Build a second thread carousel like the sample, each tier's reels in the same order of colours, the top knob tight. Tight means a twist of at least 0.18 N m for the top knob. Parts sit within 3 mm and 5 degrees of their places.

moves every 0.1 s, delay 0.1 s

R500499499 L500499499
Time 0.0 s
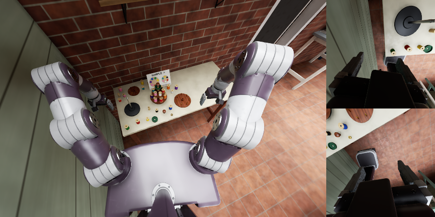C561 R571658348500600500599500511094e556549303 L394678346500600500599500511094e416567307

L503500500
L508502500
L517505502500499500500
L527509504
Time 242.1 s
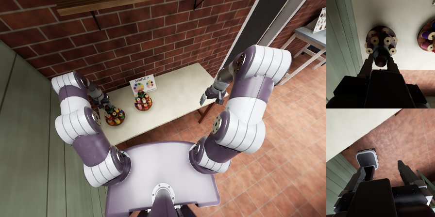C561 R571658348500600500599500511094e555550302 L391689356499600501583500556041e414582313

L501499499500442500500
L501499499500442500500
L500499499501442499500
L500499499501442499500
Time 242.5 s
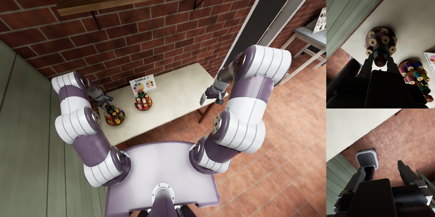C561 R571658348500600500599500511094e555550302 L391689356499600500521500598041e414582313

L500499499500441500500
L500499499500441500500
L500499499501442500500
L500499499501442500500
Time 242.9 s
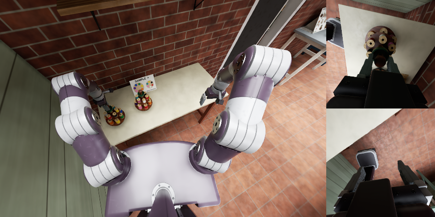C561 R571658348500600500599500511094e555550302 L391689356499600500438499579041e414582313

L501499499501441500500
L501499499500441499500
L500499499500446499478
L500499499500466500500
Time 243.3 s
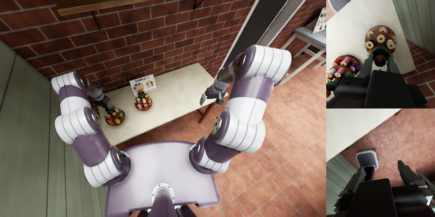C561 R571658348500600500599500511094e555550302 L391689356500600500400500494034e414582313

L500499499500487501500
hold
L500499499501505500500
L499500499500525501500
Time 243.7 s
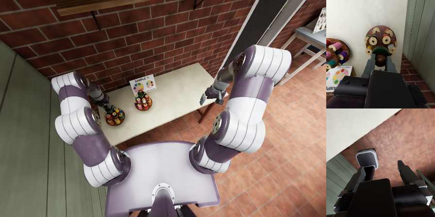C561 R571658348500600500599500511094e555550302 L391689356500600500401500483030e414582313

L499501499500547501500
L499501499500558501500
L500501499500560501500
L500501499500560501500
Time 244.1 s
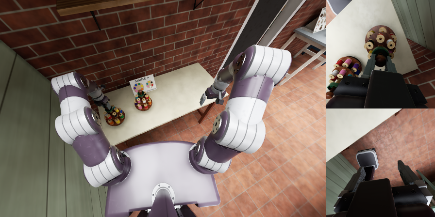C561 R570658348500600500599500511094e555550302 L391689356500600501413500549030e414582314

L500501499500560501500
L500501499500560501500
L500501499500560501500
L499501499500560500500
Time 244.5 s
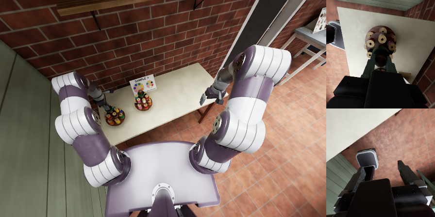C561 R570658348500600500599500511094e555550302 L391689356499600501494499600030e414582314

L499500499500560500500
L499500499500560501500
L499500499500560501500
L499501499500560501500
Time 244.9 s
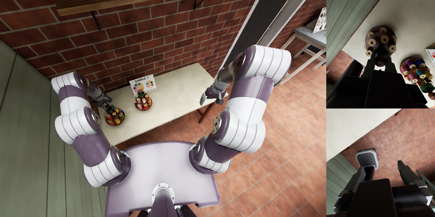C561 R570658348500600500599500511094e555550302 L391689356500600501566499575030e414582313

L499501499500560501500
L499501499500560501500
L499501499499560501500
L499501499499560502500
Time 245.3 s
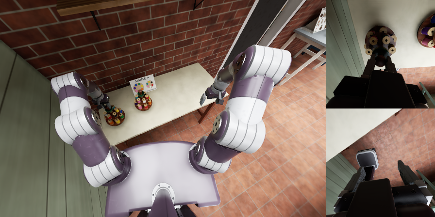C561 R570658348500600500599500511094e555550302 L391689356500600501600500497031e414582314

L500500499500556501500
L499500499500536501500
L499500498500514500500
hold
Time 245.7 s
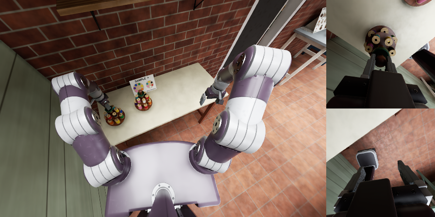C561 R570658348500600500599500511094e555550302 L391690356499600500578501438030e414582313

L500500499500501500500
L500500499500505500500
L500499499500524500500
L500498499500544501500
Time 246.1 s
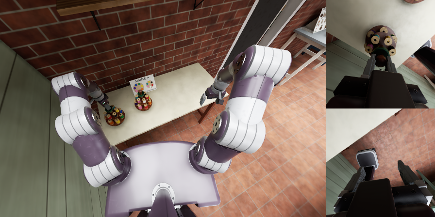C561 R571658348500600500599500511094e555550302 L391690356500600500568500427031e414582313

L500498499500554501500
L500498499500552500500
L500498499500533500500
L501499499500513500500
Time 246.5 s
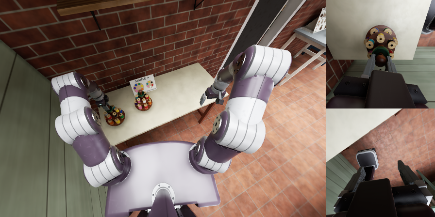C561 R571658348500600500599500511094e555550302 L391689356500600500509500400031e414582313

L501499499
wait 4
L501499498
hold
hold
L502499498500500500520
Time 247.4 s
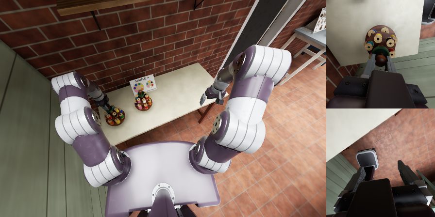C561 R571658348500600500599500511094e555550302 L391689356500600500506500400030e414582313

hold
hold
hold
L499496500
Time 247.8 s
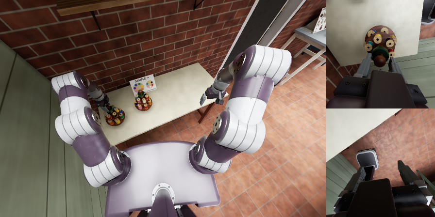C561 R571658348500600500599500511094e555550302 L391689356500600500506500400050e414582313

L499491499
L501484496501499500500
L505476491501496500500
L510471482500489500528
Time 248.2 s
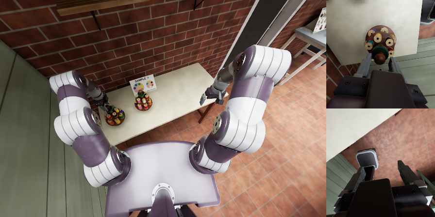C561 R571658348500600500599500511094e555550302 L391685355500600501508501400050e416576310

L517470470499482500500
L520473464500479500540
L520478465500479499500
L515483472499484499500
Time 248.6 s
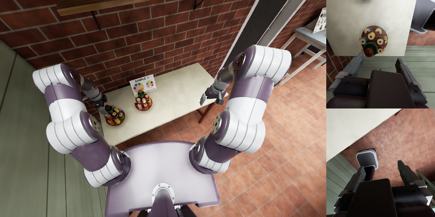C561 R570658348500600500599500511094e555550302 L399672342499600502536502407094e421562301

L510489482499490499500
L506495490499494499500
L502498496
hold
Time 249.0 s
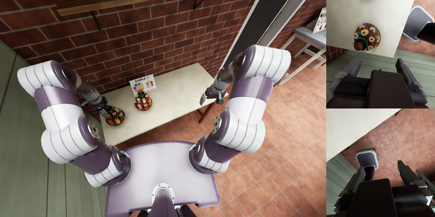C561 R570658348500600500599500511094e555550303 L402669337500600501546501411094e423558297

hold
hold
L499500501500498500500
L496502505500495500488
